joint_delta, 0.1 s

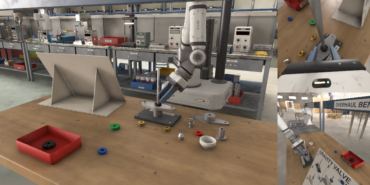R joints -26 17 142 -82 42 148, 448 26 93, 45 -51 -73, -75 -66 0, 43. Torso joints 505. Base. Camera 1275 421 420, -81 -50 -31, -52 85 -1

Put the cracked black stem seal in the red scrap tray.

R514514499473493519500 B500500500
